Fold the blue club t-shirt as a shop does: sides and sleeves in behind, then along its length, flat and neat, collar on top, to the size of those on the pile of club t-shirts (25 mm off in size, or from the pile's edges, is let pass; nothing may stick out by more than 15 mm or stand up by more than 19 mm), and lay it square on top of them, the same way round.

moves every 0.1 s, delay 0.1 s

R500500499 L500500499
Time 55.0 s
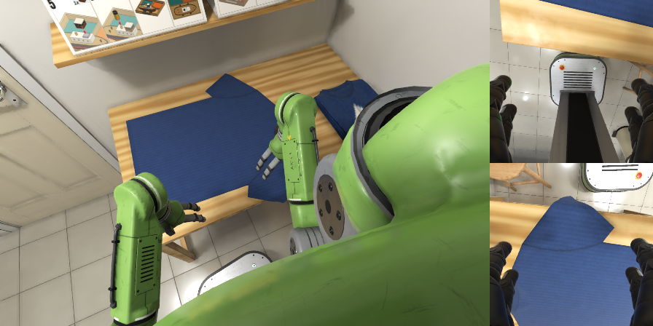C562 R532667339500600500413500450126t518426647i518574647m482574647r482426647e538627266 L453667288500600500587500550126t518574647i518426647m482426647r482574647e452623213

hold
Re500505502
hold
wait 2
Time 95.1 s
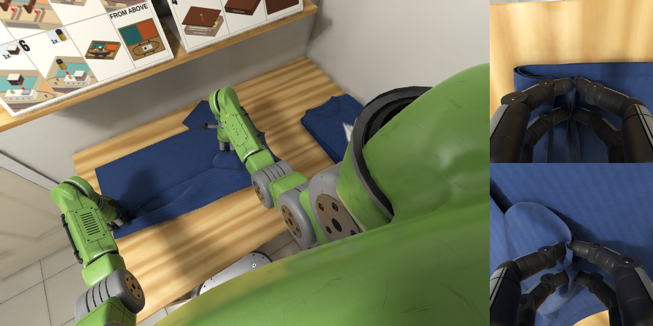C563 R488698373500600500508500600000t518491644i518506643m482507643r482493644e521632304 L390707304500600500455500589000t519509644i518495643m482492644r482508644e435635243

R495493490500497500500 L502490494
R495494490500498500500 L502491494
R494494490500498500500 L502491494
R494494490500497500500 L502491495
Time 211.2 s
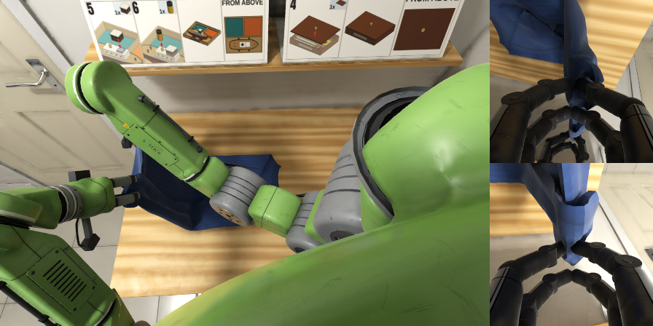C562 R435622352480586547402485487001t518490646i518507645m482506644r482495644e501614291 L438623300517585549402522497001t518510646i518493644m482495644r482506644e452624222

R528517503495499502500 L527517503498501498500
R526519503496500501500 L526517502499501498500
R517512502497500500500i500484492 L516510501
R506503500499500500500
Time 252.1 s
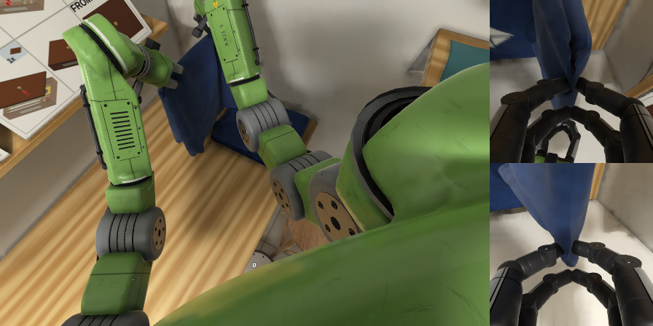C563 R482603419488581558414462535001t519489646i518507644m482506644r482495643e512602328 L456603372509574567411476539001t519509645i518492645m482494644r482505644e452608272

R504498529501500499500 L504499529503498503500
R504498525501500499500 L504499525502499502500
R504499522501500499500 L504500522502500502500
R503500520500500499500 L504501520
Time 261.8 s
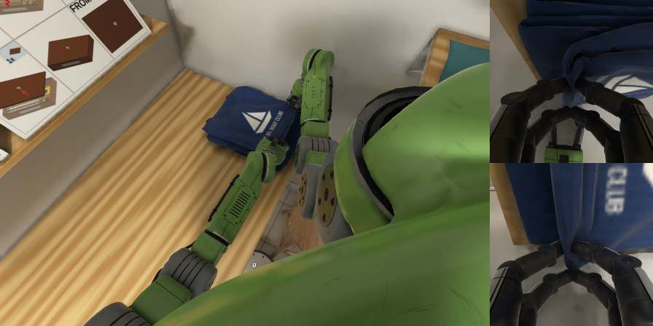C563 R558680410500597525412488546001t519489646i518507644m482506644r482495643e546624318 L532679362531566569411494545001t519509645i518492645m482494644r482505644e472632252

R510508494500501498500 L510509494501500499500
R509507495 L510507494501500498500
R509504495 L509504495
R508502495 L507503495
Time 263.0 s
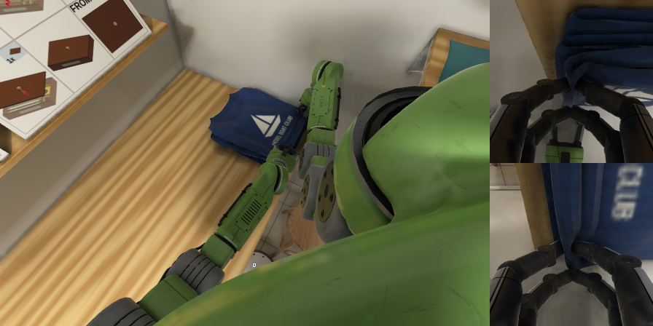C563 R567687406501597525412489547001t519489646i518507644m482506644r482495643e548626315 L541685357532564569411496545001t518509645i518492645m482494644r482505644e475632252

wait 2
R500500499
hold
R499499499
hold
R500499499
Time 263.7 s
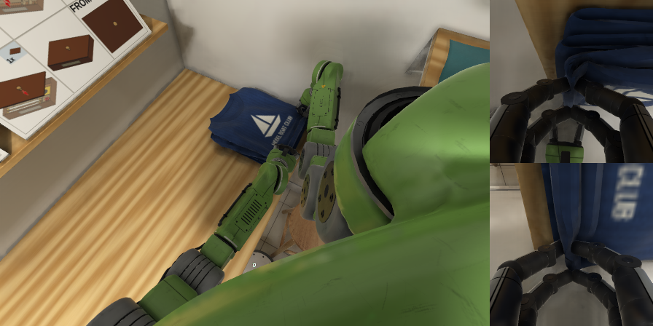C563 R567687406501597525412489547001t519489646i518507644m482506644r482495643e548626315 L541685357532564569411496545001t518509645i518492645m482494644r482505644e475632252

hold
R501499498t500512495i500487494m500489495r500511495 L501500498t500490496i500514493m500512494r500488494
R503499497t500503498i500499499m500499500r500499500 L502500497t500499499i500503498m500501499r500500499
R505499496t500492500i500512502m500513502r500486503 L504499496t500510501i500489501m500487502r500514502
R505499496t499497500i500508502m500508502r500491503 L506499496t500505501i500494501m500492502r500509502
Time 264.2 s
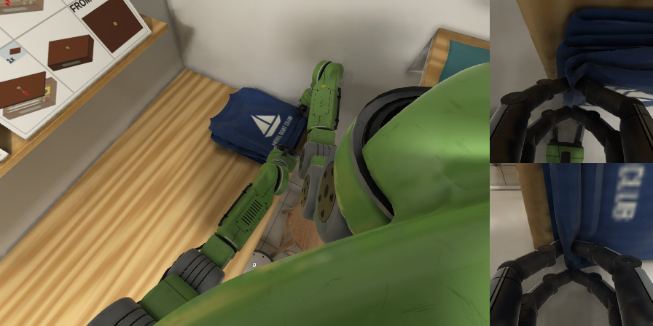C563 R568687406502597525412489547003t519488646i518507644m482507644r482495644e549627315 L541685357532564569411496545002t518509645i518491645m482494644r482506644e476632252

R505498496t499492501i500512502m500512502r500488502 L506499496t501510501i500488501m500488502r500512502
R505498496t500490500i500512501m500511501r500488501 L505499496t500510501i500489501m500488501r500512501
R504499496t500491500i500509500 L503499497
R502498498i500505500m500506500r500494500 L501499498t500504500r500506500
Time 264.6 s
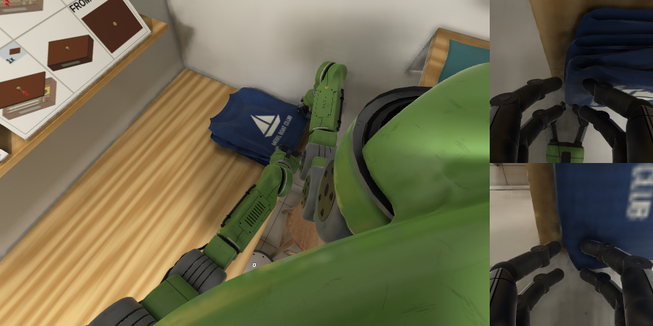C563 R570687405502597525412490547025t518480647i518520647m482519646r482481647e549627314 L544685356532564569411496545025t518521647i518480646m482481646r482519646e476632252

R500494499t500499500 L500495498
R500491498 L500491498
R501488498 L501487498
R501485498 L501485498
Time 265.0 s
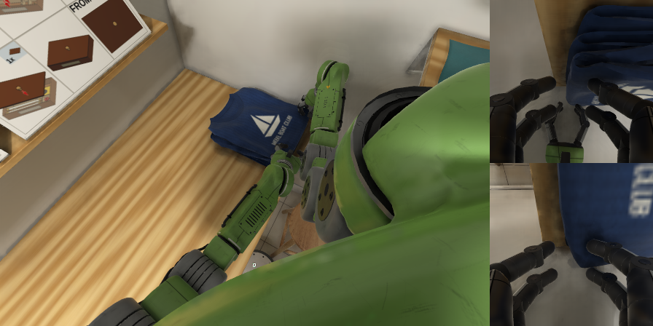C563 R571685404502597525412490547034t518475647i518525646m482525646r482475647e549627314 L544683355532564569411496545034t518525647i518475647m482475647r482525647e476632251

R501484498 L501485498
R501485498 L501485498
R500487498 L501487499
R500489498 L501490499
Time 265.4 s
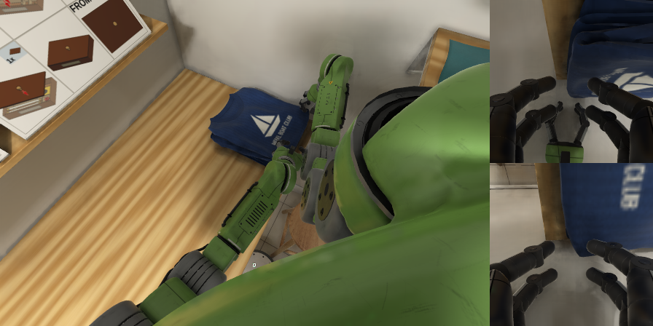C563 R571679404502597525412489547034t518475646i518525646m482525646r482475647e550626314 L545677355533564569411496545034t518525647i518475647m482475647r482525647e476632251

R500494499 L500493499
R500497499
hold
hold
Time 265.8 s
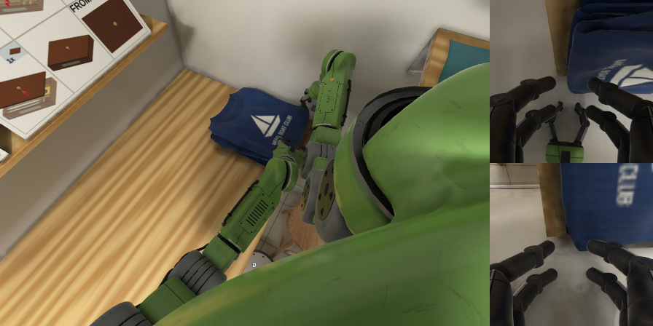C563 R571676404502597525412490547034t518475646i518525646m482525646r482475647e550625315 L545674355532564569411496545034t518525647i518475647m482475647r482525647e476631251

R487496502501500500500t500497500i500503500m500503500r500497500 L483501495501497500500
R474493504502500500500 L465503491501494499500
R468492505503499500500t500494500i500507500m500507500r500493500 L458504490501492498500
R468493505503499501500t500498500i500503500m500503500r500497500 L459503492501492498500
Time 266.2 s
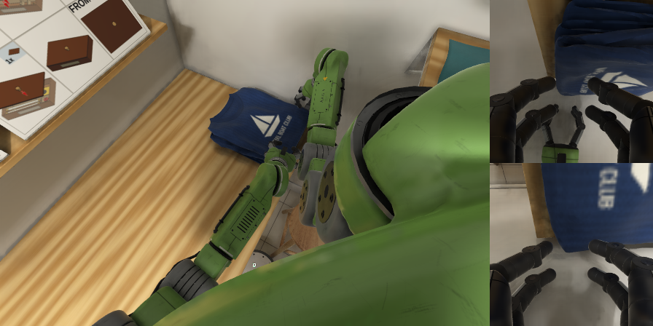C563 R564675406501596526412489546039t518472647i518527647m482527647r482473647e547626314 L535675353529564572408497540034t518525647i518475647m482475647r482525646e472634247

R470494506503500501500t500494500i500507500m500507500r500493500 L462504493501492499500
R472495507503500501500t500497500i500502500m500503500r500497500 L463505495501492499500
R473495508503500501500t500493500i500507500m500507500r500493500 L465505497502492499500
R472495508503500501500t500498500i500502500m500502500r500498500 L466505500502492499500
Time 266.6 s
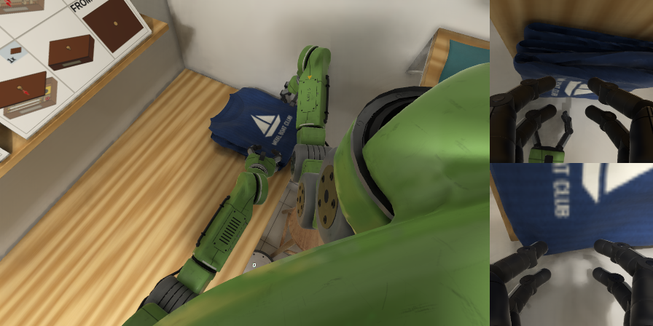C563 R552673410500595531412486545050t518467647i518533647m482533647r482467647e543626315 L518677352522562575404498529034t518525647i518475647m482475647r482525646e465638239

R472496508503500500500t500493500i500507500m500507500r500493500 L468505503501492499500
R474497507503500500500t500493500i500508500m500507500r500493500 L471505504501493499500
R484498504i500507500r500493500 L482503502501495499500
Rm500504500 L494500500
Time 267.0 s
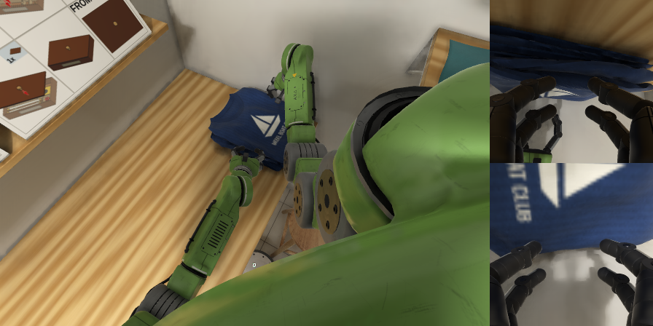C563 R540671414500594534412484545066t518459647i518541647m482540647r482460647e539626316 L505680353515561578402500519034t518525647i518475647m482475647r482525647e461639236

R500499499
hold
hold
hold
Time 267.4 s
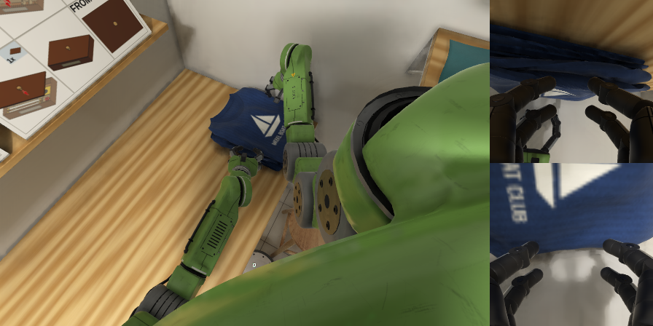C563 R540671414500594534412484545069t518457647i518543647m482543647r482457647e538626316 L505680353514560579402500518034t518525647i518475647m482475647r482525647e460639236

R487499503501500501500t500498500i500502500m500502500r500498500 L487502504501498500500
R476499508502500501500t500497500i500503500m500503500r500497500 L476504508501497500500
R473498510503500501500t500496500i500504500m500504500r500496500 L473505510501496500500
R474497511503499501500t500498500m500502500r500498500 L473506510501496500500
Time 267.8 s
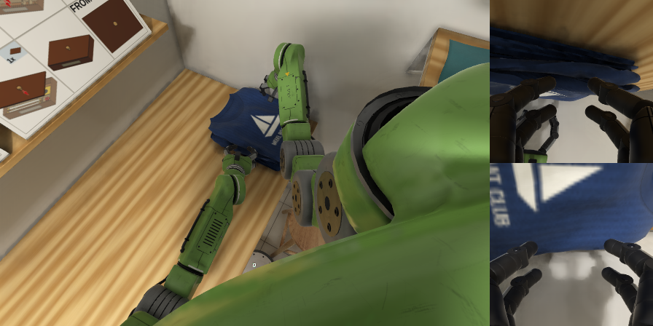C563 R533672417499593536412482545073t518455647i518545647m482545647r482455647e536625318 L498681356512560579401500515034t518525647i518475647m482475647r482525646e459639236

R475499510503499501500t500496500i500504500m500504500r500496500 L473506509501496500500
R475499511503500501500t500498500m500503500r500497500 L474506508501495500500
R475498511503500502500t500496500i500504500m500504500r500496500 L475506509501495500500
R476498512503500502500t500498500i500502500 L475506509501496500500
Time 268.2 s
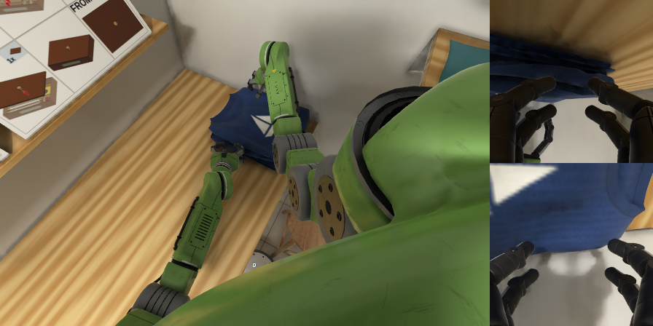C563 R523671423498592540412479543081t518452647i518548647m482548647r482452647e533623321 L487684361507559581400500508034t518525647i518475647m482475647r482525646e458639237

R476498512503500501500t500496500i500504500m500504500r500496500 L476505509501496500500
R478499511503499501500 L478506508501496500500
R486498507 L486503504
L495500500501499500500
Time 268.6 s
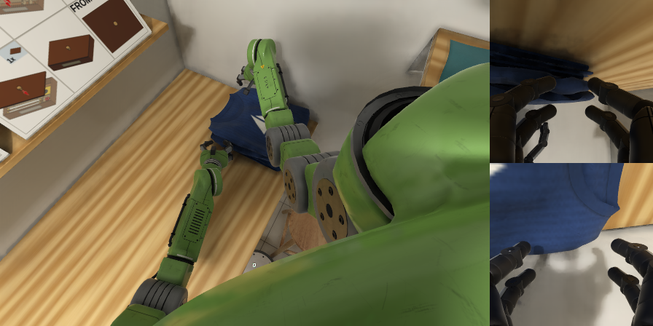C563 R514671428496590543413476542088t518448647i518552647m482552647r482448647e529620325 L478687365503558582400500503034t518525647i518475647m482475647r482525646e457639240

R500498498
hold
hold
hold
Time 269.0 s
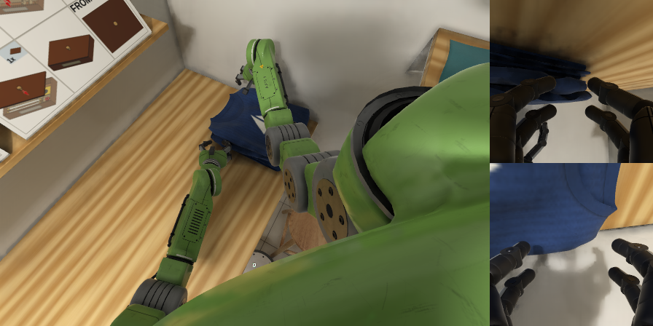C563 R513671428496590543412476542089t518447647i518553647m482552647r482448647e528620325 L477687366502557582400500502034t518525647i518475647m482475647r482525646e457639240

L500500500
hold
hold
hold
L500500496496503503500t500504500i500497500m500497500r500504500
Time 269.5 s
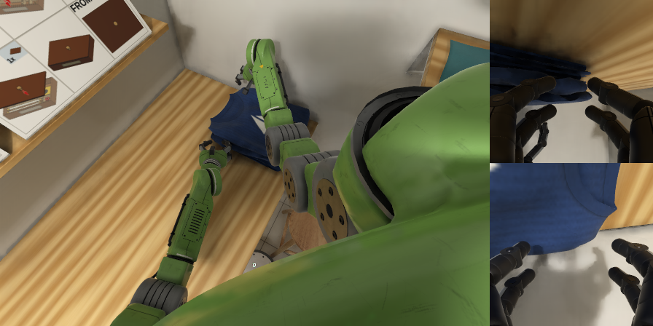C563 R513671428496590543412476542089t518447647i518553647m482552647r482448647e528619325 L477687366502557582400500502034t518525647i518475647m482475647r482525646e457639240

L501501494491506507500t500503500r500503500
L501501493489507508500t500506500i500494500m500494500r500506500
L502502493489508507500t500502500i500497500m500498500r500502500
L501502495489508507500t500506500i500493500m500493500r500507500
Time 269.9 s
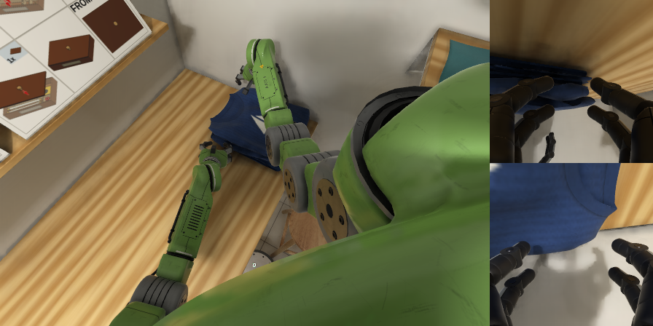C563 R513671428496590543412476542089t518447647i518553647m482552647r482448647e528619325 L477688364502566575401492510041t518529647i518472647m482472647r482528647e458638242

L501502497489507507500t500502500i500498500m500497500r500503500
L502502499488507506500t500506500i500494500m500493500r500507500
L502503499487507505500t500502500i500498500m500498500r500502500
L501503500486507503500t500506500i500494500m500494500r500506500
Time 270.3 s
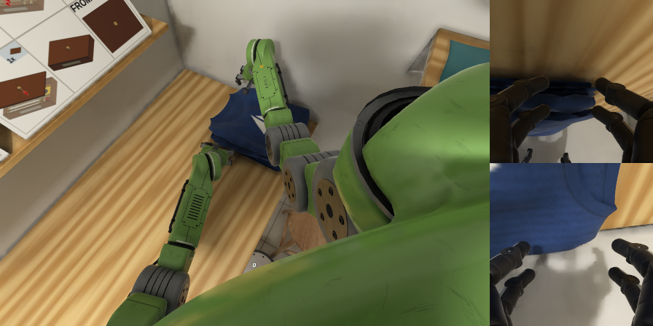C563 R513671428496590543412476542089t518447647i518553647m482552647r482448647e528620325 L478690362503578563404485523051t518533647i518467647m482466647r482534647e459636247

L501503500485507503500t500502500i500497500m500498500r500502500
L502503500485507503500t500505500i500494500m500495500r500505500
L501504500486506503500t500502500i500497500m500498500r500502500
L501504501486506503500t500505500i500495500m500495500r500505500
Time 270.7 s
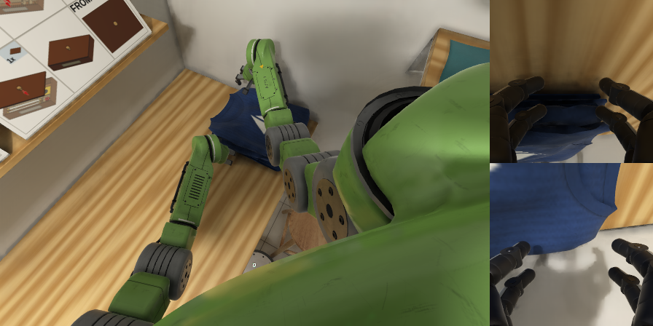C563 R513671428496590543412476542089t518447647i518553647m482552647r482448647e528620325 L479692362504589545408486537060t518538647i518462647m482462647r482538647e460630258

L501504502487506503500
L501501501492504502500
hold
L499499497499500500500
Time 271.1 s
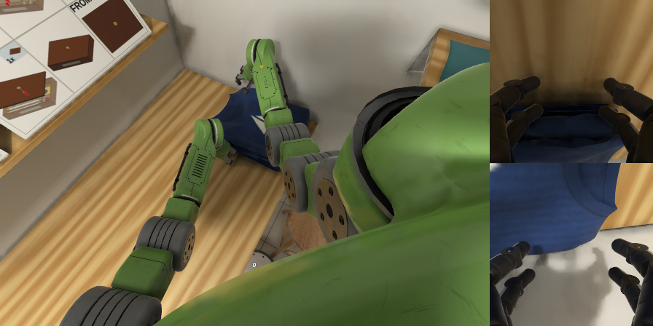C563 R513671428496590543412476542089t518447647i518553647m482552647r482448647e528620325 L479694363503596528412490546069t518543647i518458647m482458647r482542647e462623269

L499499498
hold
hold
L502499503
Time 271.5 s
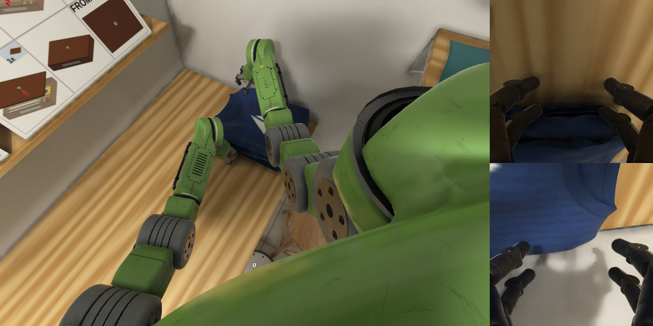C563 R513671428496590543412476542089t518447647i518553647m482552647r482448647e528620325 L479694363503596527412490546070t518543647i518457647m482458647r482543647e462623270

L504499506
L504499507
L504500506
L503499505
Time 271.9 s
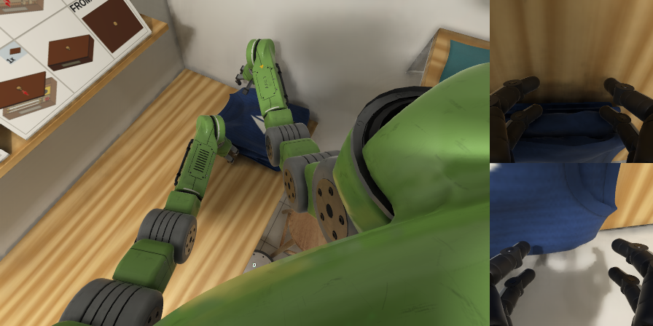C563 R513671428496590543412476542089t518447647i518553647m482552647r482448647e528620325 L481694365503596527412490546070t518543647i518457647m482458647r482543647e463621273

L502498504
L502499503
L503499504
L503499504
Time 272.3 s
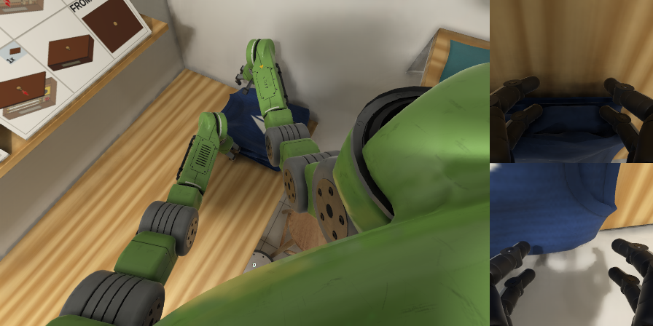C563 R513671428496590543412476542089t518447647i518553647m482552647r482448647e528620325 L482694368503596527412490546070t518543647i518457647m482458647r482543647e464618276

L502498503m500499500
L502498502
L502498502
L501498502
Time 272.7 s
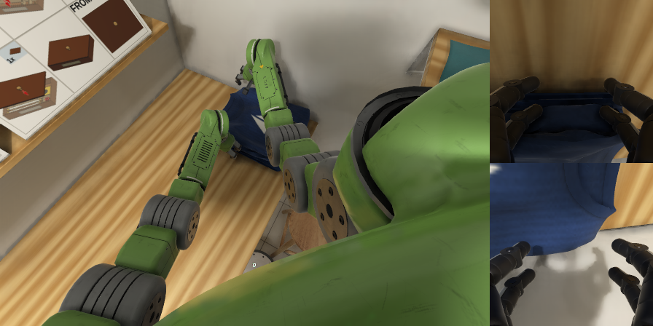C563 R513671428496590543412476542089t518447647i518553647m482552647r482448647e528620325 L483694369503596527412490546070t518543647i518457647m482458647r482543647e465616278

L501498502
hold
hold
Lm500498500
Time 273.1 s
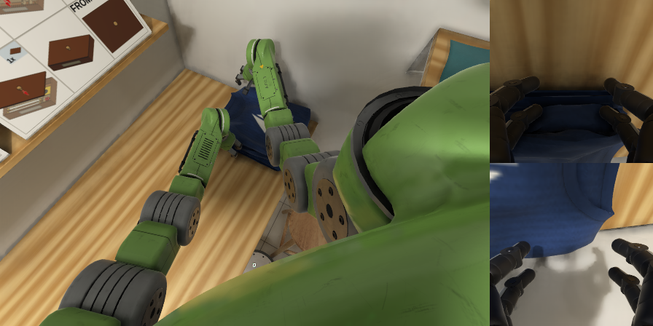C563 R513671428496590543412476542089t518447647i518553647m482552647r482448647e528620325 L484694371503596527412490546070t518543647i518457647m482458646r482543647e466615280

hold
Re499500502 Le500502501
R500498499e499502502 L500498499e500504500
Re499504502 Le500506500
Re499507503 L500498498e500509499
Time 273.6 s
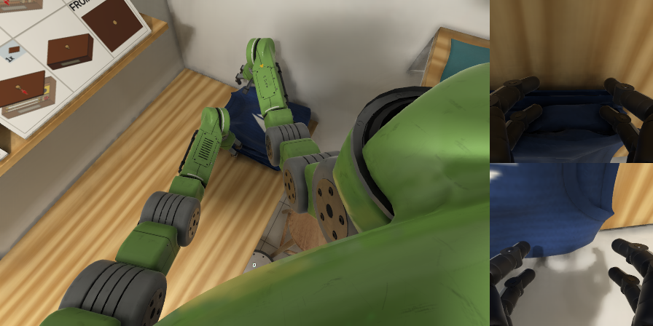C563 R513670428496590543412476542089t518447647i518553647m482552647r482448647e528619325 L484693371503596527412490546070t518543647i518457647m482457646r482543647e465615279

Re498510503 Le500513499
Re498510504 Le500513500
Re498509504 Le500511501
Re498508504 Le500510502
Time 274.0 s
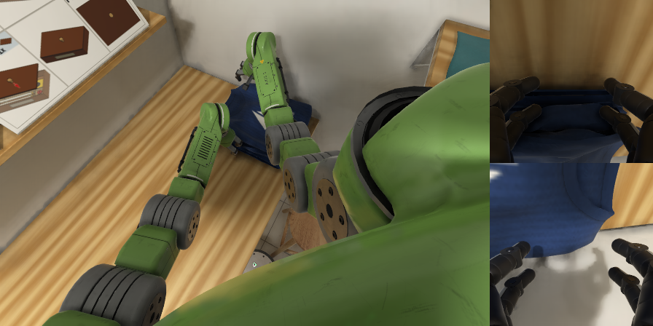C563 R513665428496590543412476542089t518447647i518553647m482552647r482448647e528619325 L484688371503596527412490546070t518543647i518457647m482456646r482543647e465616278

Re498507504 Lm500500501e500509502
Re498506503 Le501508502
Re499506503 L500500499m500501500e501507502
Re499506503 Le501507502
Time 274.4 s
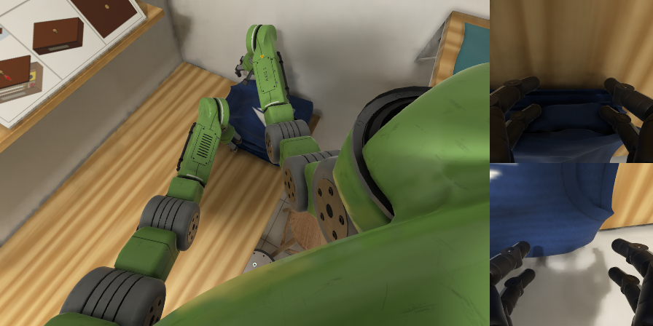C563 R513660428496590543412476542089t518447647i518553647m482552647r482448647e528618326 L484683371503596527412490546070t518543647i518457647m482456647r482543647e465616278

Re499505503 Le500506502
R499500499e499504503 L499500499e500505502
Re499504503 Le500504502
R500499498e499503502 Le501503502
